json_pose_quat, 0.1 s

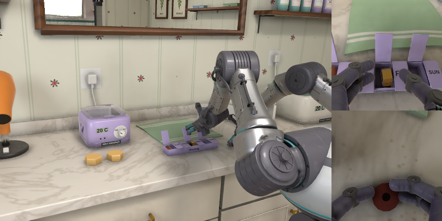R 491 -133 804, 49 5 -87, 34 -93 14, 17, tips 0 -17 85, 8 8 83, -8 15 86. L 487 38 879, 81 -14 -57, -15 -99 4, 24, tips 0 18 96, 8 -17 96, -8 -17 97. Camera -358 587 1224, 86 -44 -27, -45 -89 3
{"right": {"position": [0.491, -0.133, 0.804], "rotation": [0.022, 0.948, 0.186, 0.255], "gripper": 0.017, "thumb": [0.000, -0.017, 0.085], "index": [0.008, 0.008, 0.083], "middle": [-0.008, 0.015, 0.086]}, "left": {"position": [0.487, 0.038, 0.879], "rotation": [0.050, 0.885, -0.057, 0.459], "gripper": 0.024, "thumb": [0.000, 0.018, 0.096], "index": [0.008, -0.017, 0.096], "middle": [-0.008, -0.017, 0.097]}}

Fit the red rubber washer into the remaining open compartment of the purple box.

{"right": {"position": [0.491, -0.133, 0.807], "rotation": [0.022, 0.948, 0.186, 0.256], "gripper": 0.020, "thumb": [0.000, -0.019, 0.085], "index": [0.008, 0.009, 0.083], "middle": [-0.008, 0.017, 0.086]}, "left": {"index": [0.008, -0.018, 0.096]}}
